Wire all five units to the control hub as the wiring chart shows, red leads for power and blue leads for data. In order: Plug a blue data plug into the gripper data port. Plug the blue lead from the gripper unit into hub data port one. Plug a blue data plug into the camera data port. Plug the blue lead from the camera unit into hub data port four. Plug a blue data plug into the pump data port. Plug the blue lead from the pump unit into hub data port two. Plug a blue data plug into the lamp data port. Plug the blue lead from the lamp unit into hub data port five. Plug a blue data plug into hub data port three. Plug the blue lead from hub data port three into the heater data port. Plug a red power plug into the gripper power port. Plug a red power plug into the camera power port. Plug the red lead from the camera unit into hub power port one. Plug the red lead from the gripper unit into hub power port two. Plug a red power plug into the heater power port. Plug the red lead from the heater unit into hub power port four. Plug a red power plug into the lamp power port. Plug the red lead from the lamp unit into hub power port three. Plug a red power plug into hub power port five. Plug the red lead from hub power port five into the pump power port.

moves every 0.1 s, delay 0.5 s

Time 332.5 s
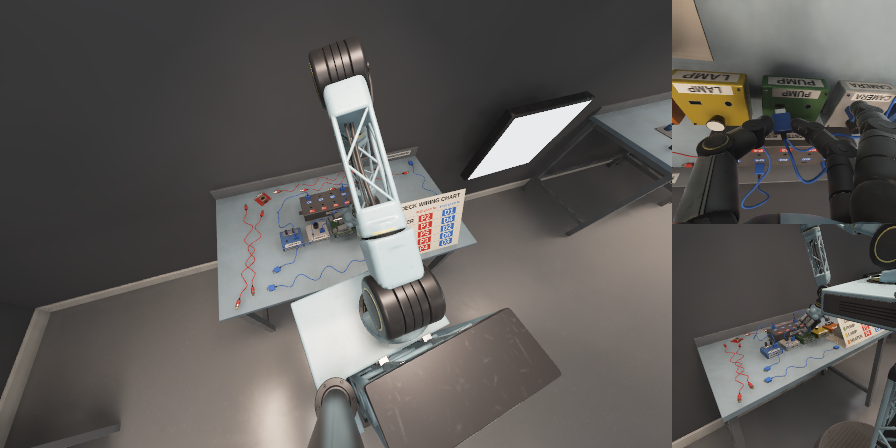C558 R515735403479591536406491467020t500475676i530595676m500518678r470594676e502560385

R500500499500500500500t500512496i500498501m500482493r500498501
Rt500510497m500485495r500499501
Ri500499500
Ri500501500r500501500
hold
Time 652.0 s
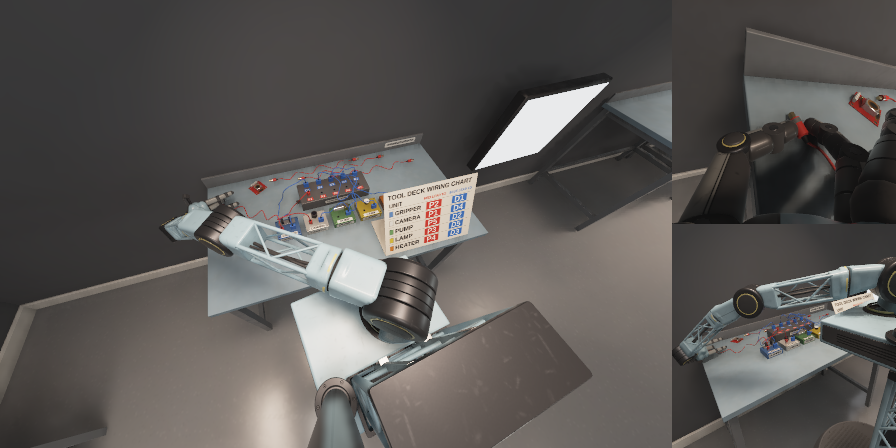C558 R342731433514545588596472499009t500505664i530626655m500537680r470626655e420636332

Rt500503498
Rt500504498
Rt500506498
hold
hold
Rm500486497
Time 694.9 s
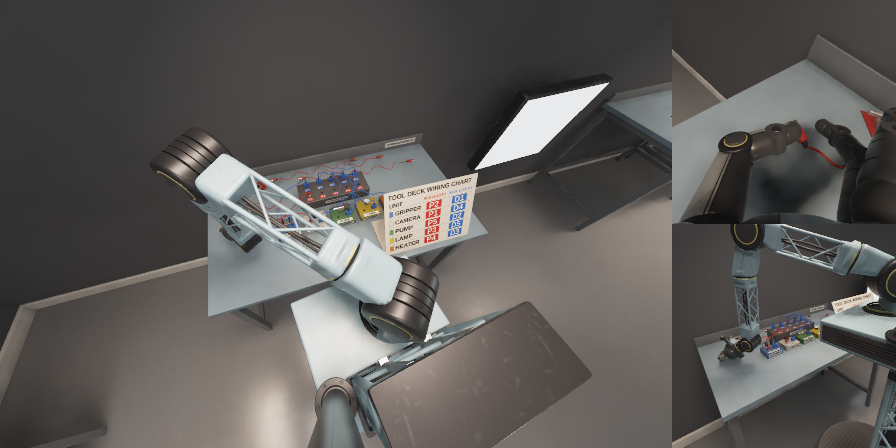C558 R370724398437547562558475578021t500510661i530625657m500554678r470626656e430578336

R501510502
R501508503
R501506503
hold
hold
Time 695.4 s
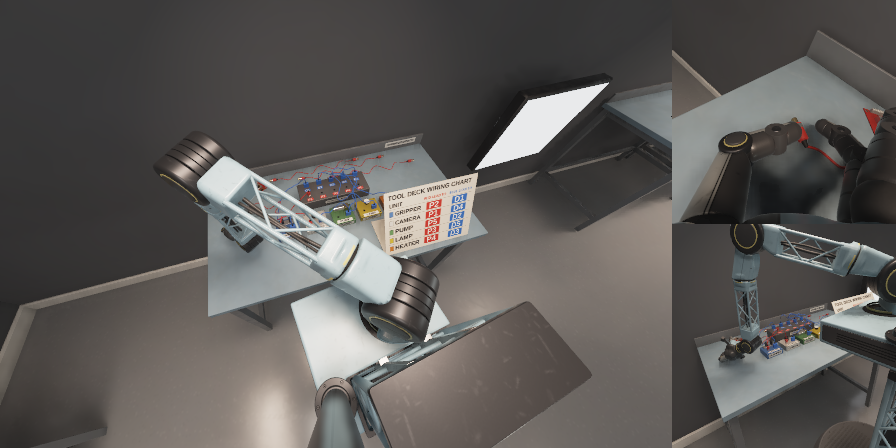C558 R370727399437547562558476578021t500510661i530625657m500554678r470626656e430581337

hold
R501501499
hold
R501502499
hold
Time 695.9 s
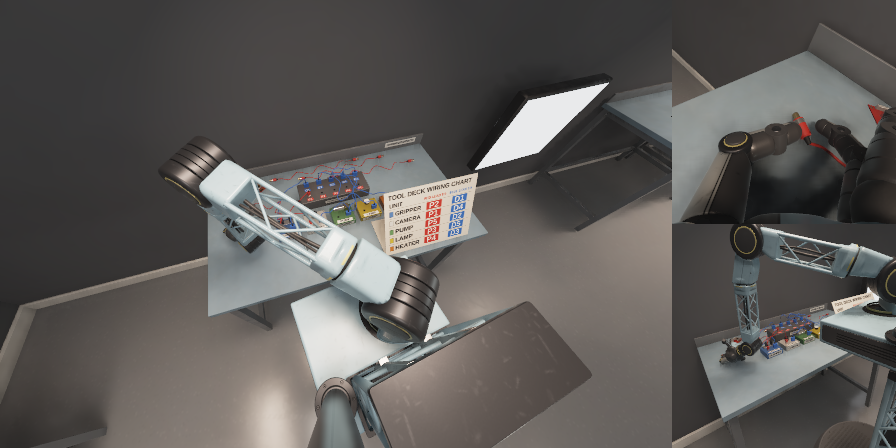C558 R371731401437547562558475578021t500510661i530625657m500554678r470626656e429585338

R500501500
hold
hold
Rt500499501m500488500
Rt500498503m500488501
Rt500496505m500489501
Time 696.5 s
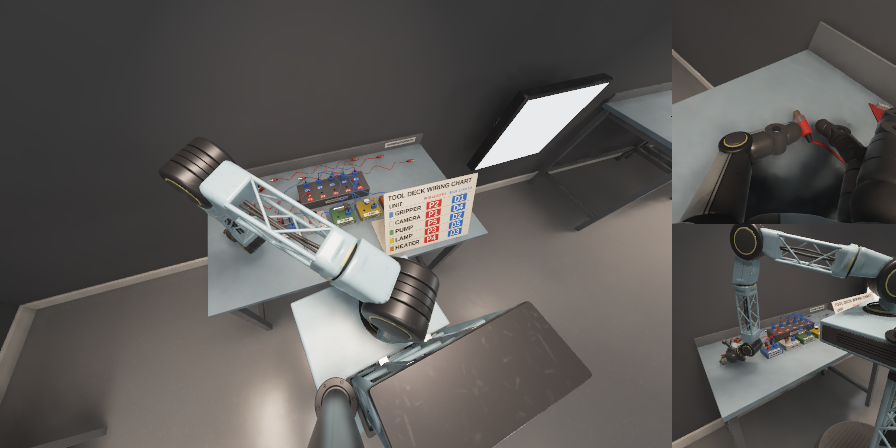C558 R371731400437547562558475578021t500510661i530625657m500554678r470626656e429586338

Rt500496506m500490501
Rt500495506m500489501
Rt500495505m500489500
Rt500494504m500488500
Rt500495502
Rt500496500m500489499
R499503500499500500500t500497499
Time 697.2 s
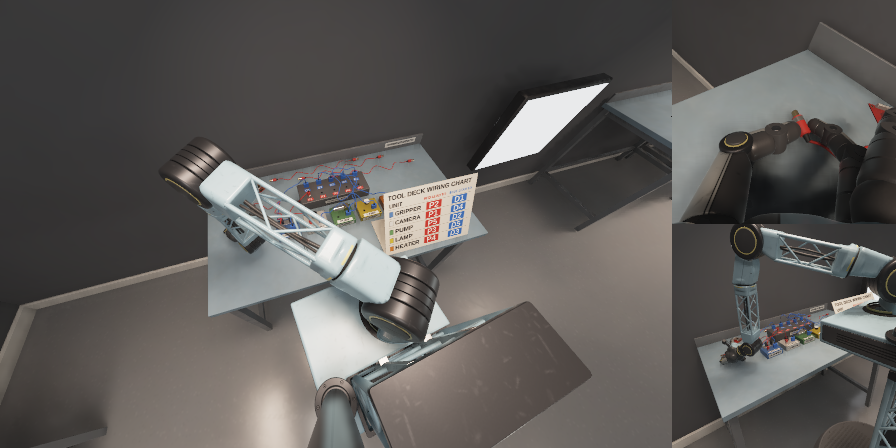C558 R371731400437547562558475578010t500509664i530625657m500543679r470626656e429585338

Rt500500497
R500502499t500502497
Rt500505497
Rt500507497
Rt500507497
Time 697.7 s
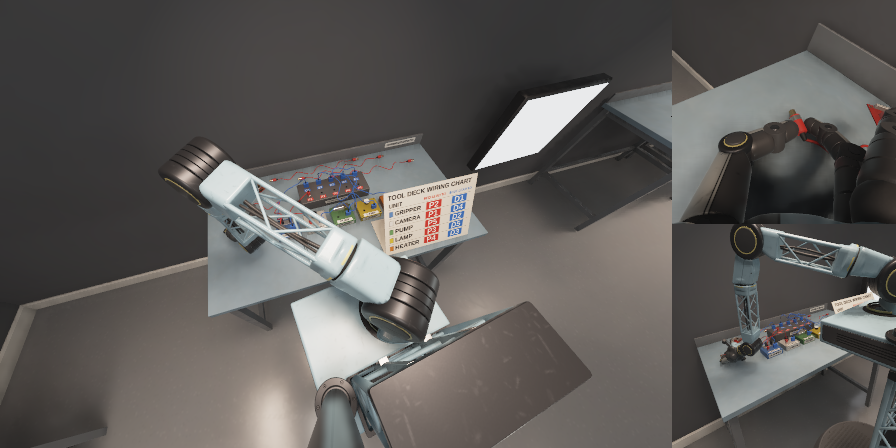C558 R371731401437547562558475578008t500506665i530625656m500538681r470626656e429585338

hold
Rt500505498
Rm500489498
hold
hold
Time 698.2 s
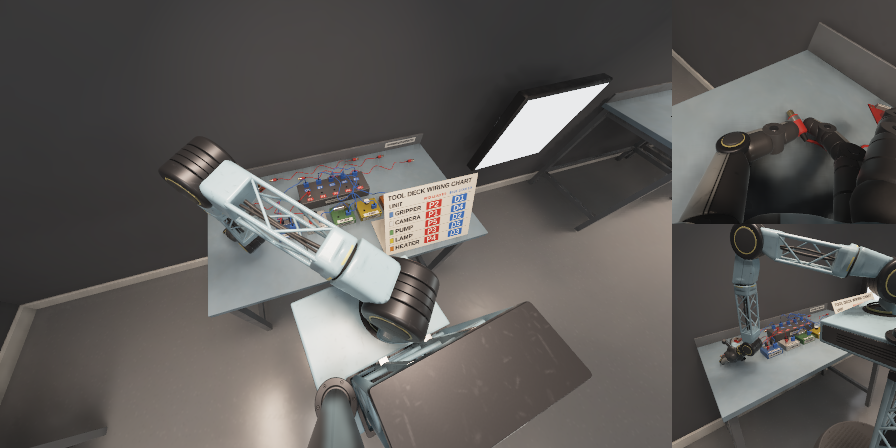C558 R371731401437547562558475578007t500507663i530625656m500537681r470626656e429585338

hold
hold
hold
R501500500
hold
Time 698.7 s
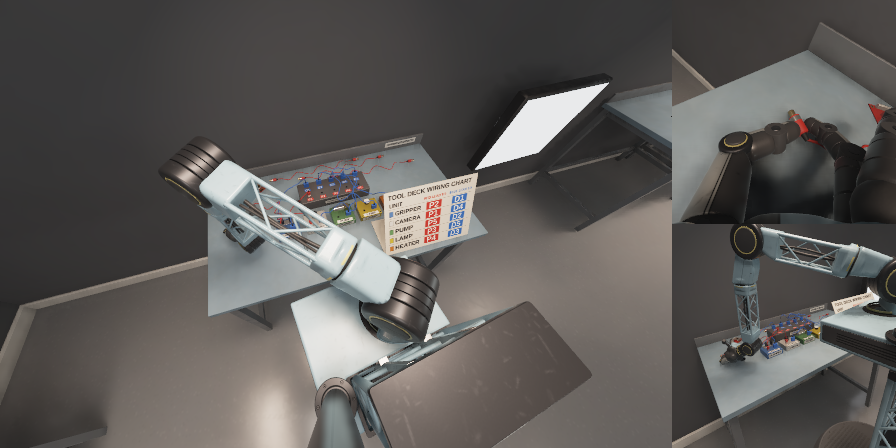C558 R371731400437547562558476578006t500509664i530625656m500538681r470626656e429585338

R501499501
R500497500
R500495500
R500495500
R500496500
R500497500
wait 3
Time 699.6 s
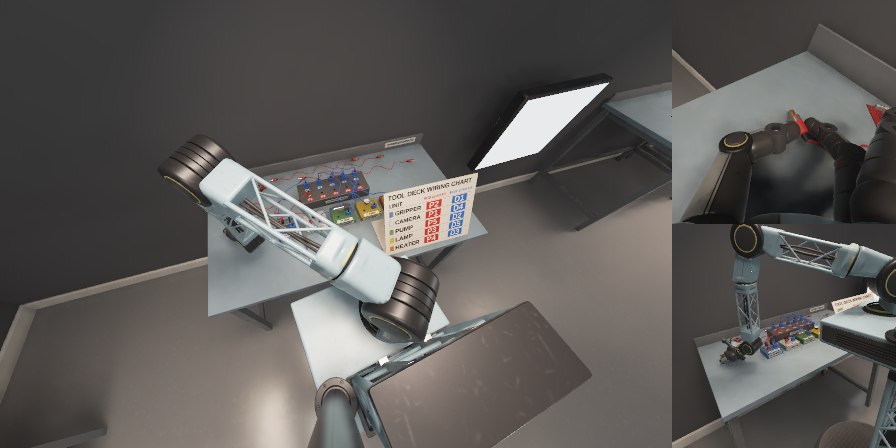C558 R371730400437547562558476578006t500509664i530625656m500538681r470626656e429584338

R502495501500500499500
R505489502500500497500
R508482502499501495500
R510479503498501494500e508471490
R511475504498500493500
R513475503498500492500
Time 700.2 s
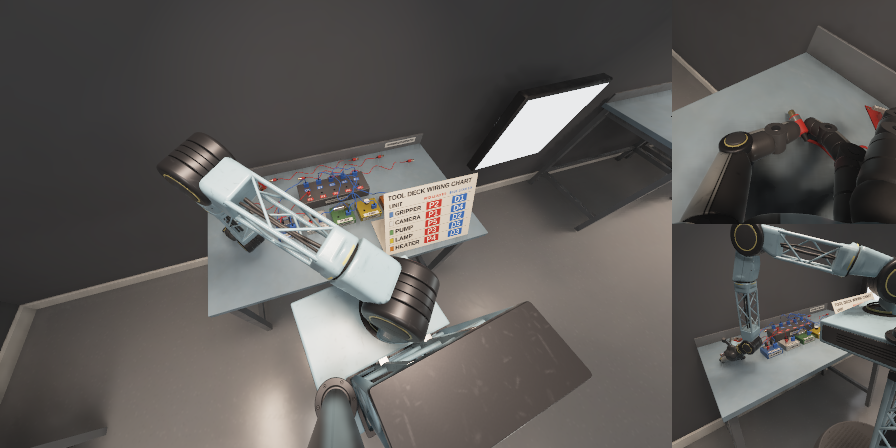C558 R371729400437547562558476578006t500509664i530625656m500538681r470626656e430583338

R515476505498501491500
R517478505498501491500
R520480505498501491500
R523482506498501491500
R523483507498501491500
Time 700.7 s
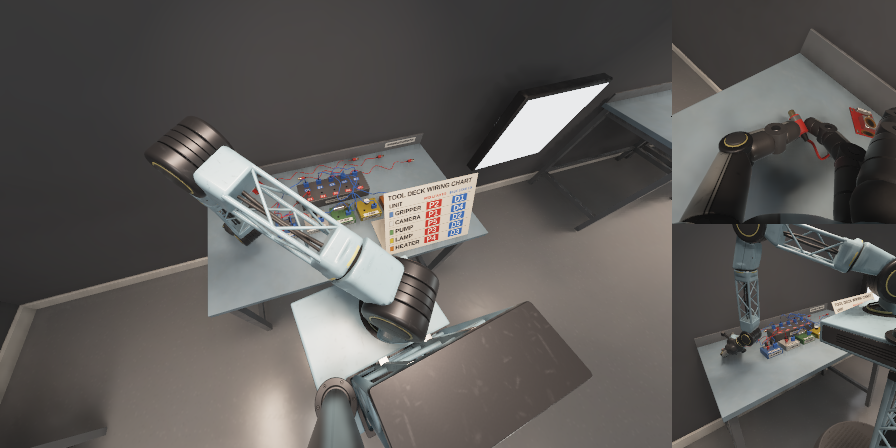C558 R375720402442554561556472578006t500509664i530625656m500538681r470626656e433571335

R522483507498500491500
R522483507498500490500
R523483507498501490500
R523484507498501491500
R522484507498501491500
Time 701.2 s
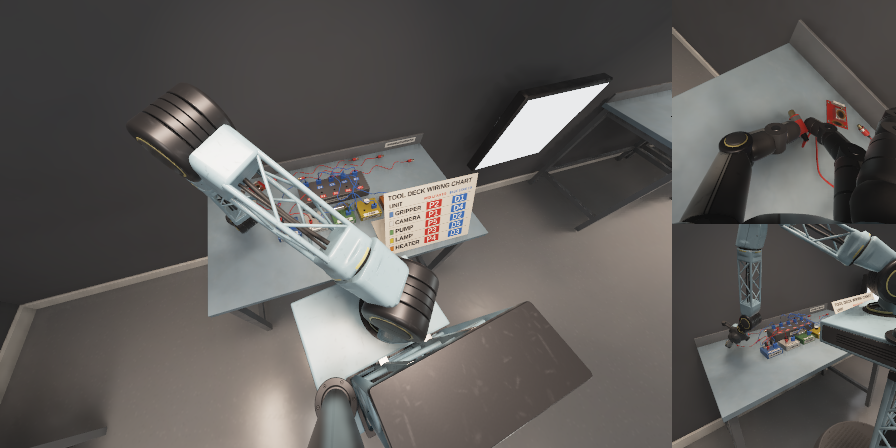C558 R384709404451563560553467578006t500509664i530625656m500538681r470626656e441555330

R523483508498501491500
R523483506498501491500
R523484506499501491500
R523484507499501490500
R523484507498500490500
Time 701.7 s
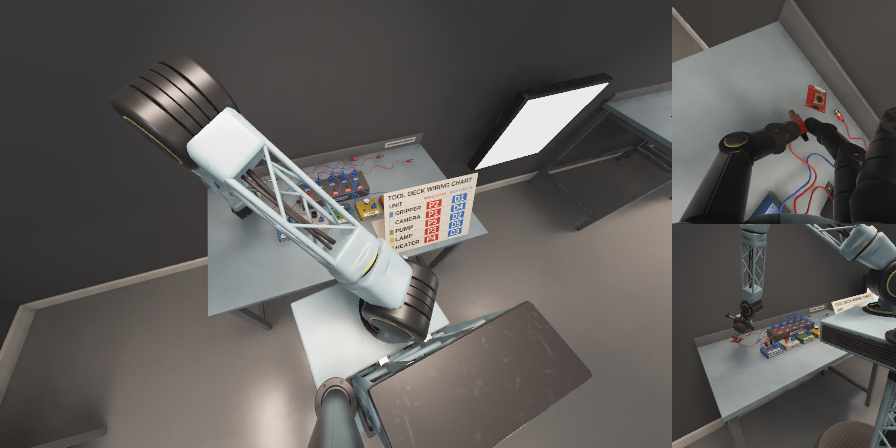C558 R398700408463573557547461580006t500509664i530625656m500538681r470626656e447544326

R523484507498501491500
R523484507498501491500
R522484506498501490500
R522487506498501490500
R523491507499501490500
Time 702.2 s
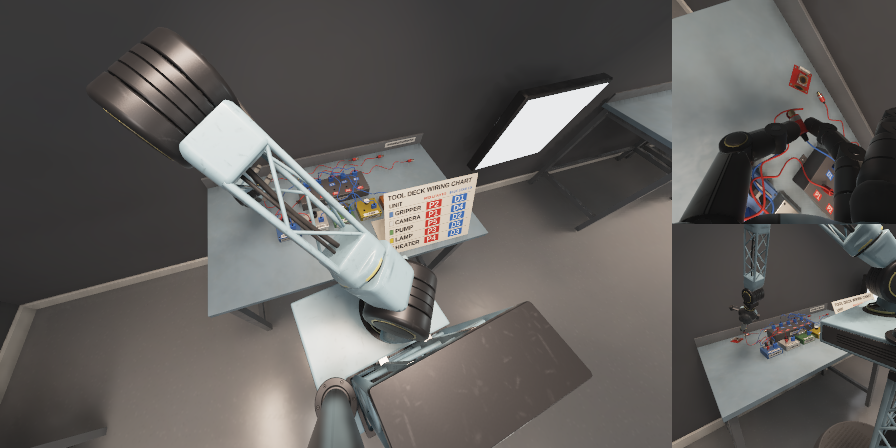C558 R410691411476580555541457580006t500509664i530625656m500538681r470626656e451537318

R525496508498501489500
R525499508498501489500
R525502508498501489500
R526504508498501489500e487512499
R527505508498501488500
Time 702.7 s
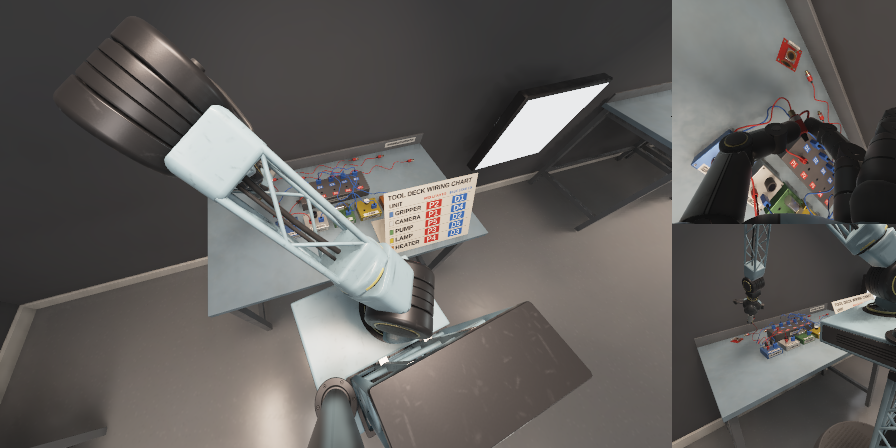C558 R422684414489585552535454582006t500509664i530625656m500538681r470626656e451533311

R527505509498501488500
R526506508498500488500
R527505508498500489500
R527506508498501489500
R527506508498501489500
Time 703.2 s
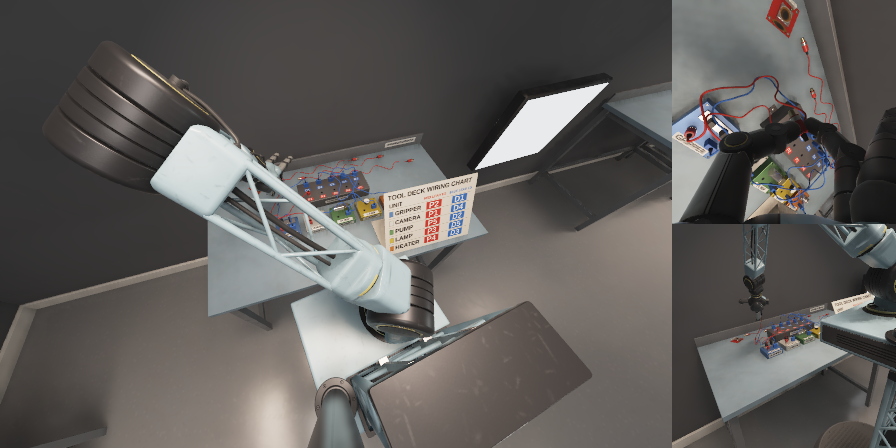C558 R435683418506587549527451583006t500509664i530625656m500538681r470626656e446537308

R526506508498501488500
R527506508498501488500
R526506508498501489500
R526506508498501489500
R526507507498501489500
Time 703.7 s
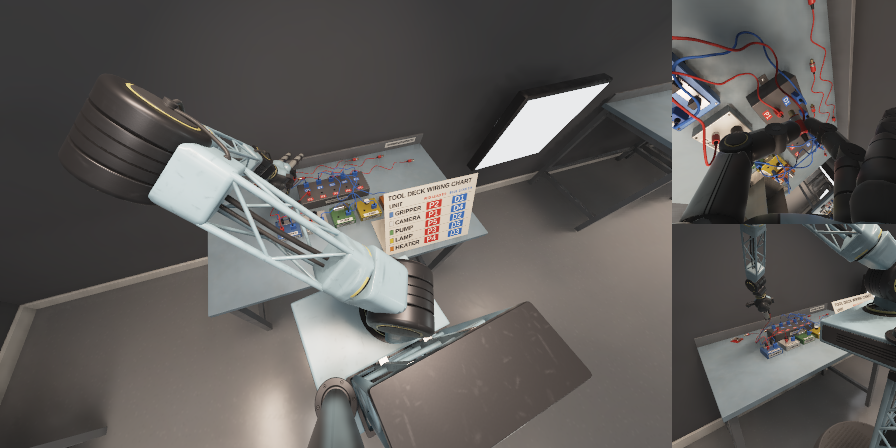C558 R452686423526586545517450585006t500509664i530625656m500538681r470626656e439546309

R524510507498500489500
R521513506498500491500
R517517505499501492500
R513521503499501494500
R509524503499500495500
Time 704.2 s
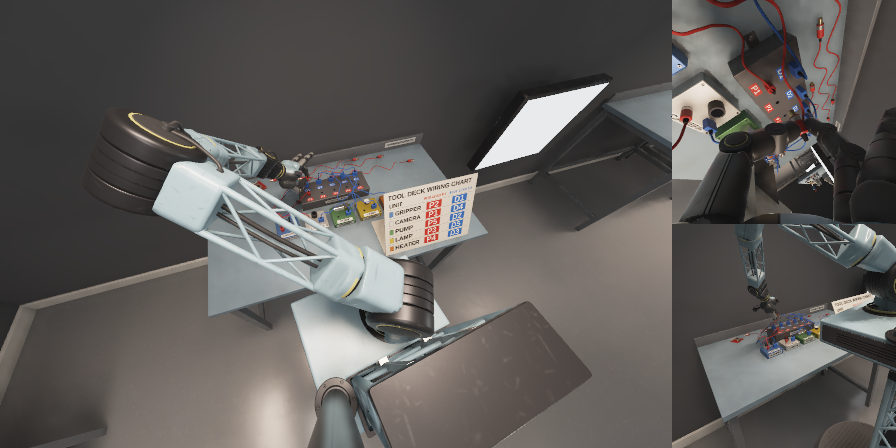C558 R466689427543580541508452587006t500509664i530625656m500538681r470626656e433556313

R507525503500500496500
R507524502500500497500
R505520500500500498500
R504514500500500498500
R502507501
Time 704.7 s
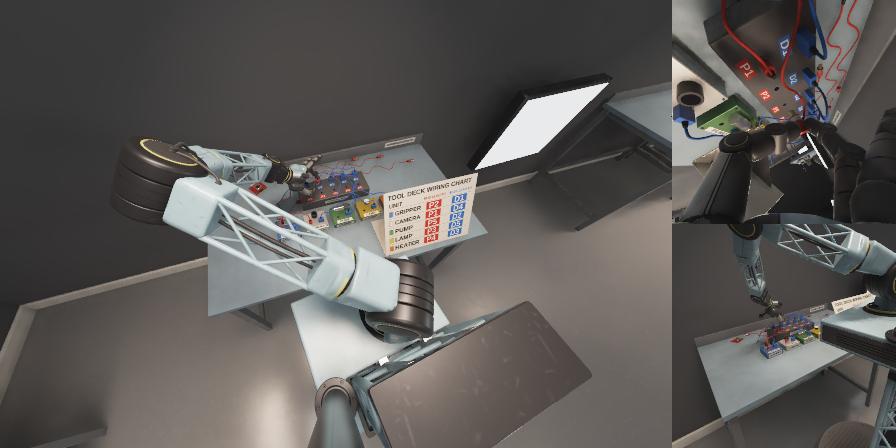C558 R476696429555574538502454589006t500509664i530625656m500538681r470626656e426570317

hold
R500500500
hold
hold
hold
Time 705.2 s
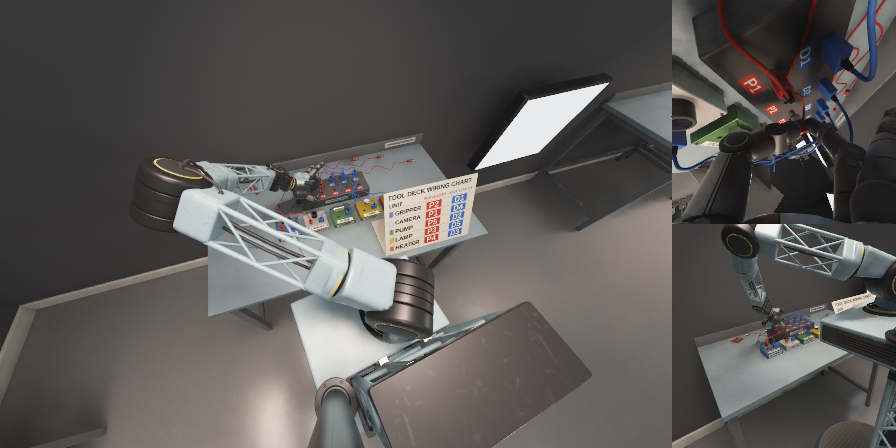C558 R480708430560571537499455589006t500509664i530625656m500538681r470626656e422582320

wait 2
R500502500499500501500
R500503501
R501504501499500500500
R501504500
R500504500499500500500
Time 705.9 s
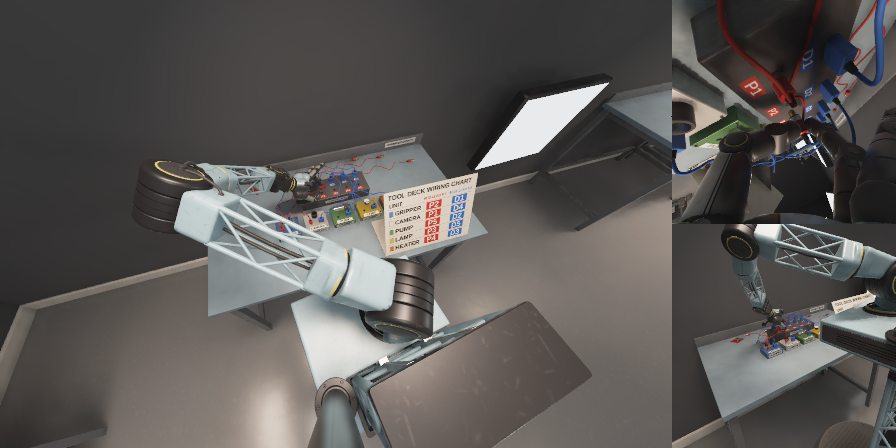C558 R480709430560571537499454589006t500509664i530625656m500538681r470626656e422583320

R500503501
R500502501
R500502500
hold
R500501500
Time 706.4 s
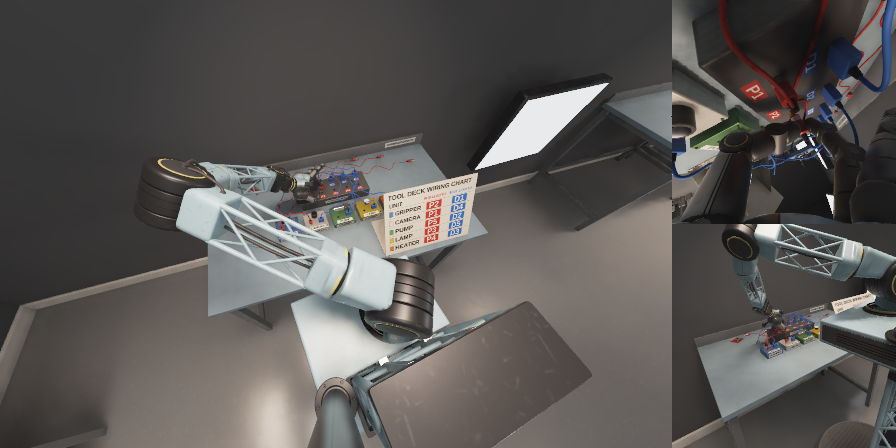C558 R480711430560571536499456590006t500509664i530625656m500538681r470626656e423583322

R500501500
R500502499
hold
R500501500
R500501500
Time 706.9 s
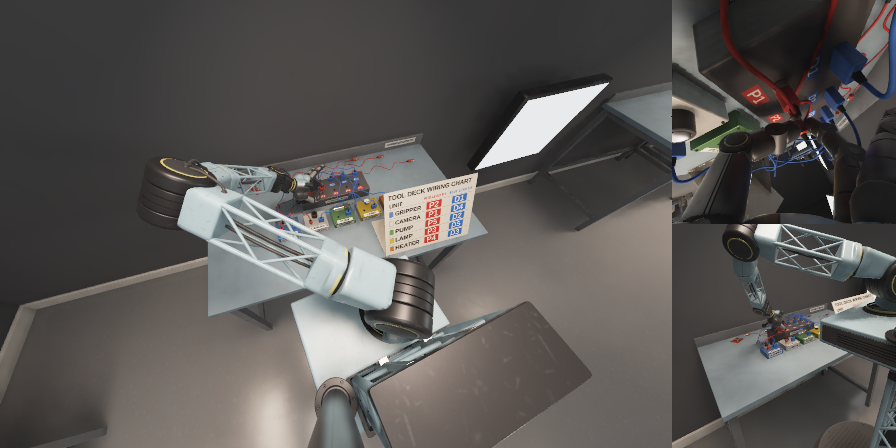C558 R480712431560572535499456590006t500509664i530625656m500538681r470626656e423584323

R501502500
hold
R501502500
R500500500
hold
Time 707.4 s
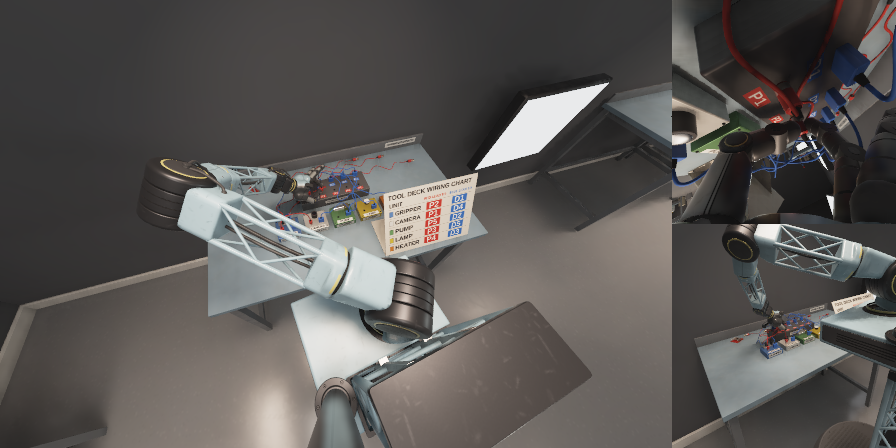C558 R480713430560572535499456590006t500509663i530625656m500538681r470626656e422584323

hold
hold
hold
hold
hold
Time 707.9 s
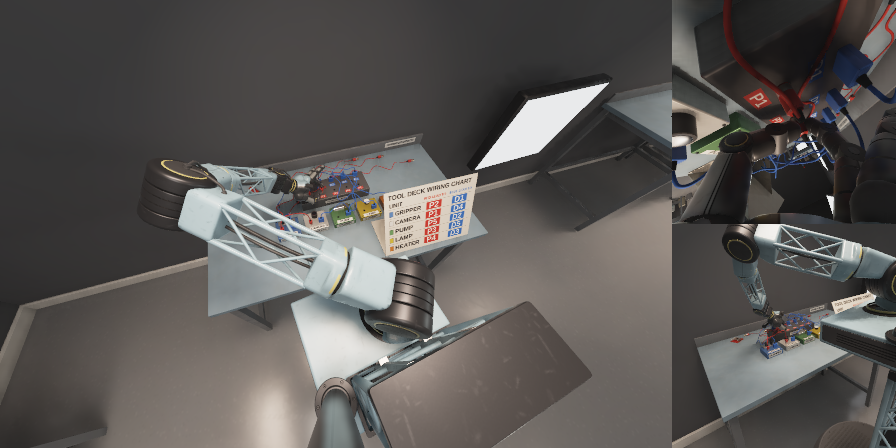C558 R480713430560572536499456590006t500509663i530625656m500538681r470626656e422584323

hold
R501501500
hold
R501502500
hold
R500502500
R501502501
R501503501
hold
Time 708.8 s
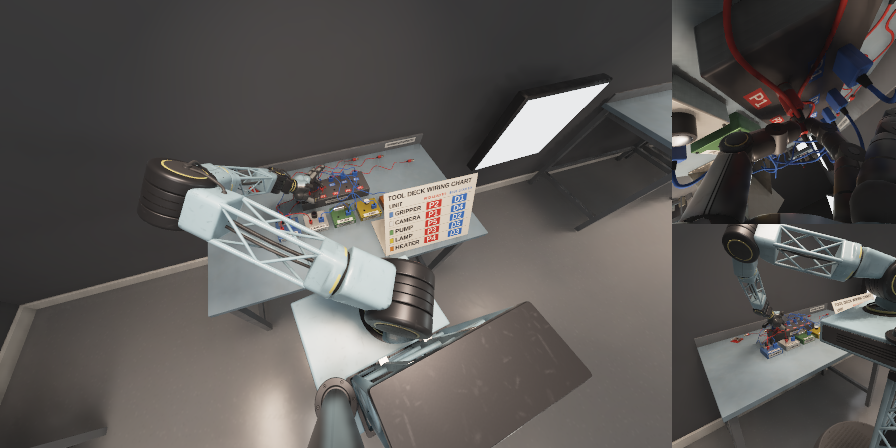C558 R480713430560572535499456590006t500509663i530625656m500538681r470626656e422584323

R500499500
hold
hold
hold
hold
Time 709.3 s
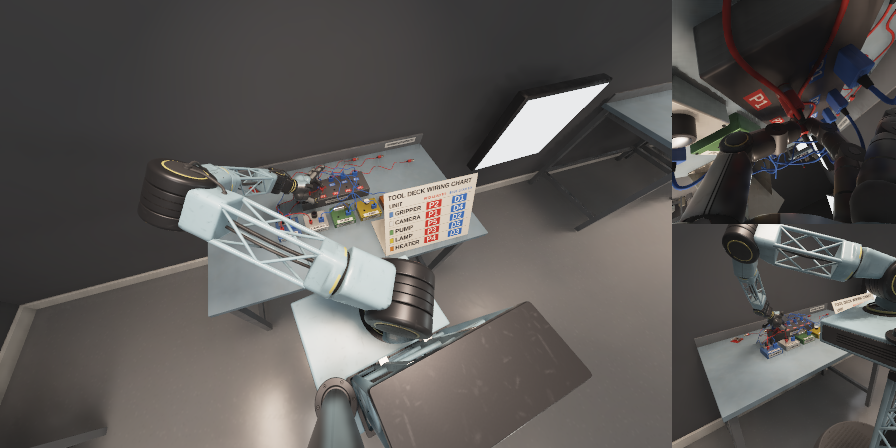C558 R480713431560572536499456590006t500510663i530625656m500538681r470626656e422585323

hold
Rt500499500m500511500
Rt500500499m500515500
Rt500501500m500516500
Rt500501500m500508500
Rm500498500
Rm500494500
